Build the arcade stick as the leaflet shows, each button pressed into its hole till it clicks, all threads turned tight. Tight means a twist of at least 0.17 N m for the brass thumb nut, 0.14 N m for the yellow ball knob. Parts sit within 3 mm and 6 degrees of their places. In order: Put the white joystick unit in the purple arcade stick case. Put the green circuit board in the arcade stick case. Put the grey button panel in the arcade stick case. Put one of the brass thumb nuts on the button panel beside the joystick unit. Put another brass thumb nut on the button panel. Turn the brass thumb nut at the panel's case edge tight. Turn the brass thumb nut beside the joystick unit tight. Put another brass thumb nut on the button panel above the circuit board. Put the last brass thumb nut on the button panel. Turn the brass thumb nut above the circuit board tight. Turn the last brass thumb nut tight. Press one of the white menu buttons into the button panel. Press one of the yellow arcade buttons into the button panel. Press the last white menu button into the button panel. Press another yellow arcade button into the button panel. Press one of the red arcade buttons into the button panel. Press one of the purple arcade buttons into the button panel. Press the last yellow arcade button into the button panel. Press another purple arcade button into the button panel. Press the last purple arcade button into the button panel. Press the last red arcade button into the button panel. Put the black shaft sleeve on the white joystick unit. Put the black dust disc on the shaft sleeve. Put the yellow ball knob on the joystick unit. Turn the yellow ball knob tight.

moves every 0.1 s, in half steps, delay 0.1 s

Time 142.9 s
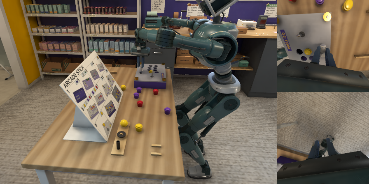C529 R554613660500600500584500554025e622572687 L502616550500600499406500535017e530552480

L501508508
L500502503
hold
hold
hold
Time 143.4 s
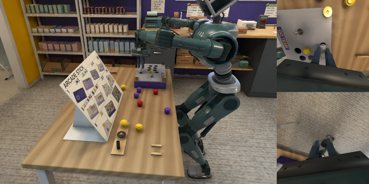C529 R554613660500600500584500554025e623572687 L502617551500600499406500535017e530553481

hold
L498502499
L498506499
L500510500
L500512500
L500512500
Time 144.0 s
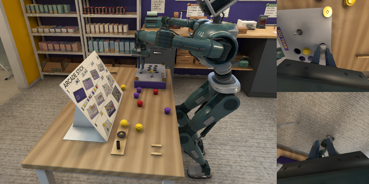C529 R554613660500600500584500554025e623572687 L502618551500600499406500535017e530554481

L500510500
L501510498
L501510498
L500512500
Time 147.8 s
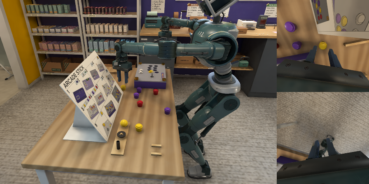C529 R554613660500600500584500554025e623572687 L475626517500600500414500551039e532562468

hold
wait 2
L500514500
L500530500
L500538500
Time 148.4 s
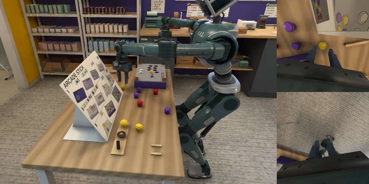C529 R554613660500600500584500554025e623572687 L475629517500600500414500551039e532563468

L500532500
L500518500
hold
L500500500
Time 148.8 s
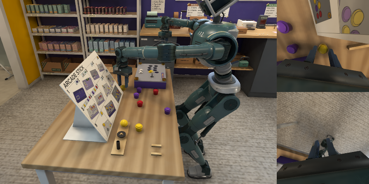C529 R554613660500600500584500554025e623572687 L475633517500600500414500551039e531565469

L502500501500500500461
hold
L500500500
hold
hold
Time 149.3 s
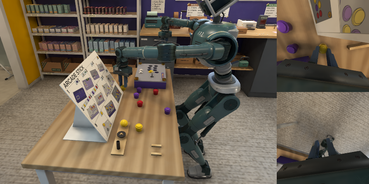C529 R554613660500600500584500554025e623572687 L475633517500600500414500551024e532565469

hold
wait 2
L500482500
L502460501
L510438513
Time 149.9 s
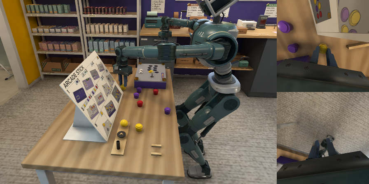C529 R554613660500600500584500554025e622572687 L475629517499600500414500551023e532563468

L519426528
L536430548
L550446565e500460520
L557464576
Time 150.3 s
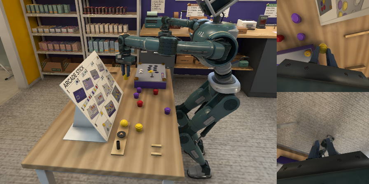C529 R554613660500600500584500554025e622572687 L482615527499600499414500551023e532555470

L559476580
L562486582
L562492582
L562496582
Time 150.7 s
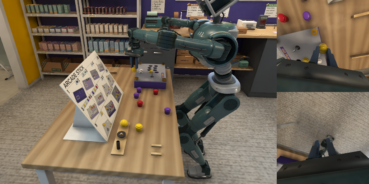C529 R554613660500600500584500554025e622572687 L495612544499600499414500551023e531552478

L562500582
L564502584
L564502584
L559506580
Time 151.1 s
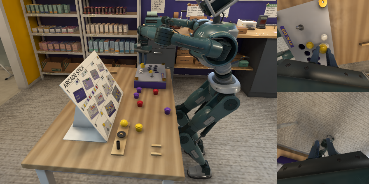C529 R554613660500600500584500554025e622572687 L509612562499600499414500551023e529550490

L554512573e500494561
L540518552
L525520530
L512516514
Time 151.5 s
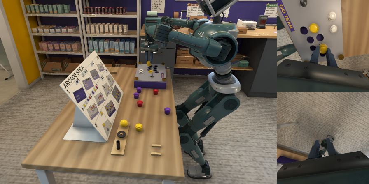C529 R554613660500600500584500554025e622572687 L518616573499600499414500550023e529550500

L505508507
hold
hold
hold
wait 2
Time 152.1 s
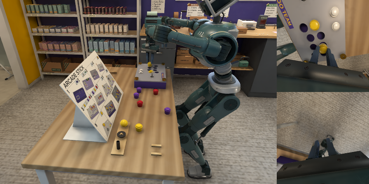C529 R554613660500600500584500554025e623572687 L519617574499600499414500551023e529551500

L500504500
L499508502
L499510502
L500510500
L500512500
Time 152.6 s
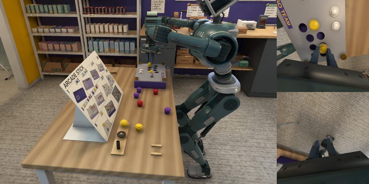C529 R554613660500600500584500554025e623572687 L519618575499600499414500551023e529552501

L500512500
L500510500
L500510500
L500512500
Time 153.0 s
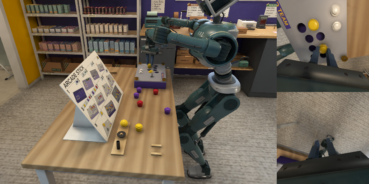C529 R554613660500600500584500554025e623572687 L519620575499600499414500551023e529553501

L500512500
L500510500
L500510500
L500512500
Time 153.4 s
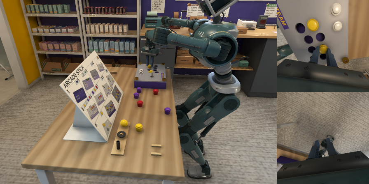C529 R554613660500600500584500554025e623572687 L519623574499600499414500551023e528554501

L500512500
L501510498
L501512498
L501514498
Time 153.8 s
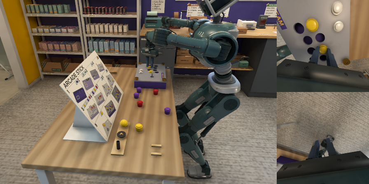C529 R554613660500600500584500554025e622572687 L519624574499600500414499551023e528555501

hold
hold
L500506500498500499510
L500502500498500499506
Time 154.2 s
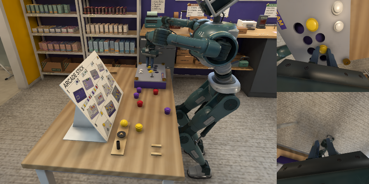C529 R554613660500600500584500554025e623572687 L519625575499600499414499550027e528555501

L500500500
hold
hold
L500480497
L499462492
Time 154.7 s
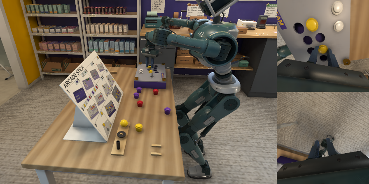C529 R554613660500600500584500554025e623572687 L519624574499600499414500551029e528554501

L495448468
L490450439500500500510
L484460416
L481476404
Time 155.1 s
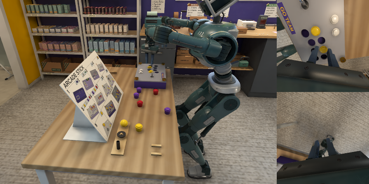C529 R554613660500600499584500554025e623572687 L517614565499600499414500551039e530549489

L481486398
L482494397e523494409
L482498397
L484498398
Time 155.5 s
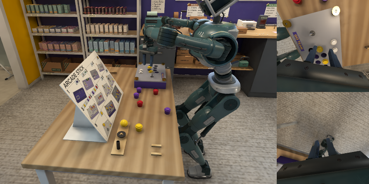C529 R554613660500600499584500554025e623572687 L513611543499600500414499551039e535549469

L482500397
L482500397
L481500398
L481500398e546510432
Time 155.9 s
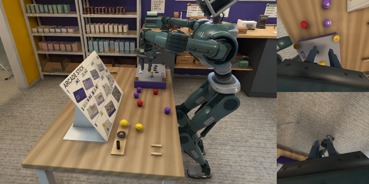C529 R554613660500600499584500554025e623572687 L509611521499600500414500551039e543552451

L482502397e548506439
L482502397
L484504398
L482508400
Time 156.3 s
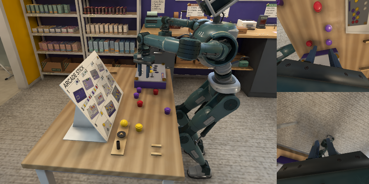C529 R554613660500600499584500554025e623572687 L505611499500600500414500551039e554555438

L482516400
L483526402
L486540415
L488550432
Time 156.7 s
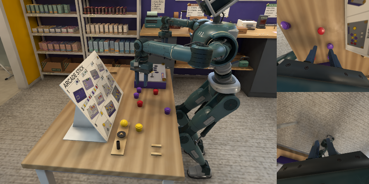C529 R554613660500600499584500554025e623572687 L502616478500600500414500551039e562560431

L492548458
L496540482
L498524496
L498512499
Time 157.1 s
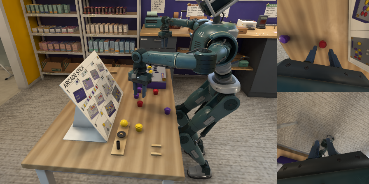C529 R554613660500600500584500554025e623572687 L500625470500600499414500551039e564563430

hold
L500500500
hold
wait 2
L502516501e499496502
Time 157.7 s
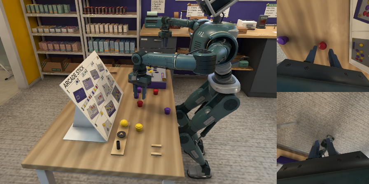C529 R554613660500600500584500554025e622572687 L500626470500600499414500551039e564563430

L502530501
L502536501
L501532498
L500520500
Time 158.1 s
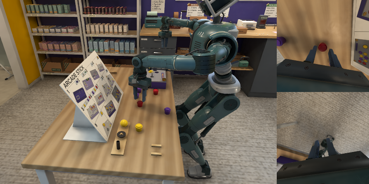C529 R554613660500600500584500554025e622572687 L500632470500600499414500551039e563564430

hold
hold
L500498500500500500461
hold
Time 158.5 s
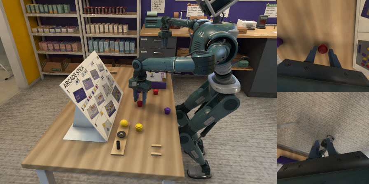C529 R554613660500600500584500554025e622572687 L500633470500600499414500551039e563564430

hold
hold
hold
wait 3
L500482500
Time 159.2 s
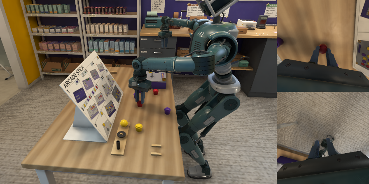C529 R554613660500600500584500554025e622572687 L500633470500600499414500551024e563564430

L500458503
L501432511
L504416524
L508414545
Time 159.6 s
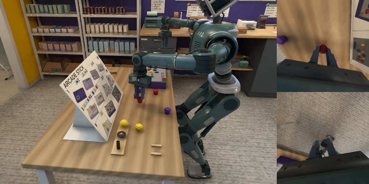C529 R554613660500600500584500554025e622572687 L500623472499600499414500550024e563561430

L511424567
L516442586e471462528
L517460598
L518476603
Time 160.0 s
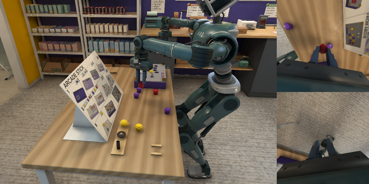C529 R554613660500600500584500554025e622572687 L503609484500600499414500550024e559556434

L520488604
L520494604
L518498606
L520500607e454482565
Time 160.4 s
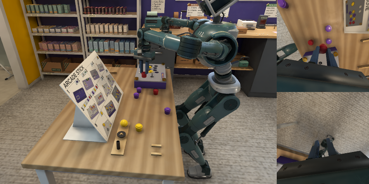C529 R554613660500600500584500554025e622572687 L507605510500600498414500550024e546550448

L520500607e457478571
L518498606e459480577
L518500606e463484583
L520500607
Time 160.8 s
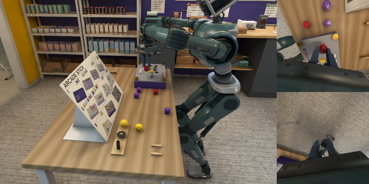C529 R554613660500600500584500554025e622572687 L512605533500600499414500550024e537546465

L520500607
L520500607
L518502606
L520508604
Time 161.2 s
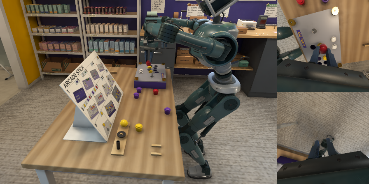C529 R554613660500600500584500554025e622572687 L516605553500600499414500551024e532545480

L518514603
L517526598e498512593
L515536588e503516584
L510540559e502518555
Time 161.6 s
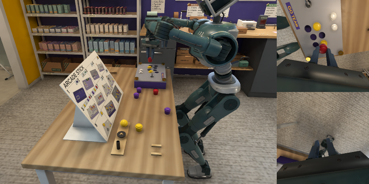C529 R554613660500600500584500554025e622572687 L520610578500600498414501550024e531548506

L505538529
L501526508
L500512503
hold
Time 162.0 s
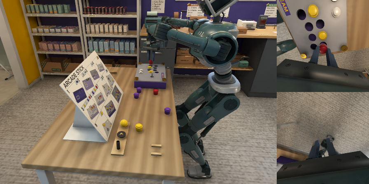C529 R554613660500600500584500554025e623572687 L521616584500600499414500551024e531550510

hold
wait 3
L500502500
L500508500502500501500
L500512500
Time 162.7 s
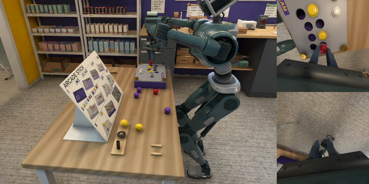C529 R554613660500600500584500554025e623572687 L521617584499600499414499551024e530551510

L498512499
L500510500
L500510500
L500512500
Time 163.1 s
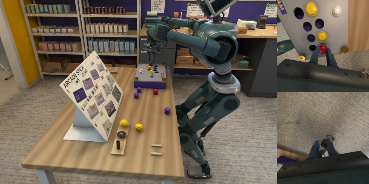C529 R554613660500600500584500554025e623572687 L521619584499600500414499551024e530552510

L500512500
L500510500
L500510500
L500512500
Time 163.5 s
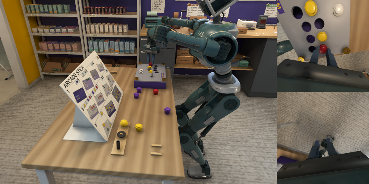C529 R554613660500600500584500554025e623572687 L521622584499600500414499551024e530553510

L500512500
L500510500
L501510498
L501512498
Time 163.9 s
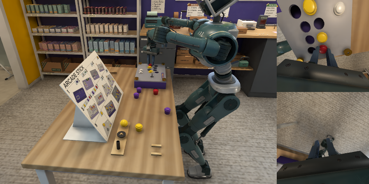C529 R554613660500600500584500554025e623572687 L521624584499600500414499551024e530554510

L500512500
L500514500
hold
hold
L501506498498500499510
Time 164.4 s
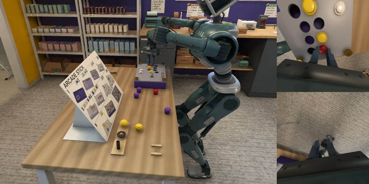C529 R554613660500600500584500554025e623572687 L521625584499600500414499551024e530555510

L501500498498500499505
hold
hold
hold
hold
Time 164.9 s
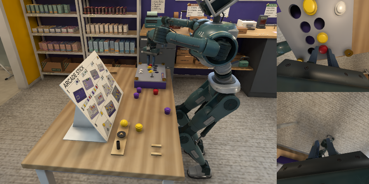C529 R554613660500600500584500554025e623572687 L521625584499600499414500551029e530555510

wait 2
L498480499
L496464489
L488462460
L480472428500500500510
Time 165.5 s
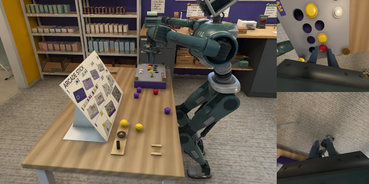C529 R554613660500600499584500554025e623572687 L520619580499600499414500551029e530552506

L473482408
L471492401
L471498401
L471500401e512496410
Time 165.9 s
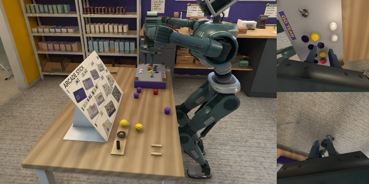C529 R554613660500600499584500554025e623572687 L514616559499600500414499550039e530550486

L471500401e518496412
L471500401e521504415
L471504401e525506420
L471504401
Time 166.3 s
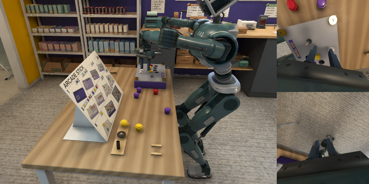C529 R554613660500600499584500554025e623572687 L508617538499600500414500550039e534550468

L471508401500500500500
L471512401
L473522408
L476530417
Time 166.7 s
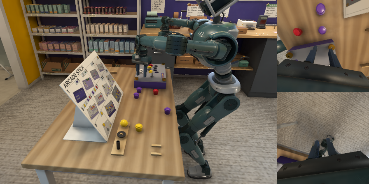C529 R554613660500600499584500554025e623572687 L502618519499600500414499551039e540553456

L483536444
L491534470
L496522489
L500510497e500498500
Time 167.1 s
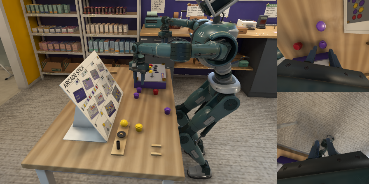C529 R554613660500600500584500554025e623572687 L499626509500600500414500551039e543558449

Le499496502
L500500500
hold
hold
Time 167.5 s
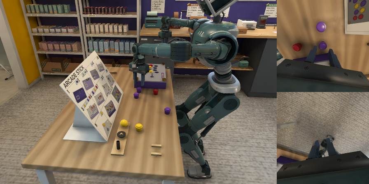C529 R554613660500600500584500554025e623571687 L499626509499600500414500551039e543557449

hold
L500514503
L500530503
L500536500
L501530498
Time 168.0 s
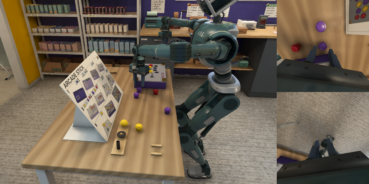C529 R554613660500600500584500554025e623571687 L499630509500600500414500550039e543560449

L500518500
hold
hold
L500500500500500500461
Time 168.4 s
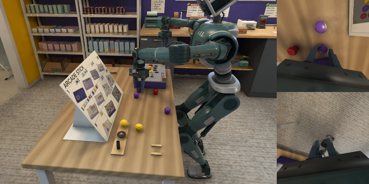C529 R554613660500600500584500554025e623571687 L499634509499600500414500550039e542561449

hold
hold
hold
hold
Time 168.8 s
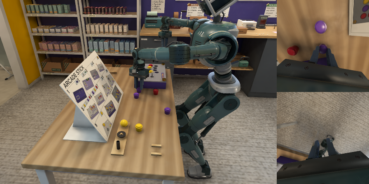C529 R554613660500600500584500554025e623571687 L499634509499600500414500550024e542561449

hold
L500480500
L500458503
L504432511e505466504
L507416523e501458511
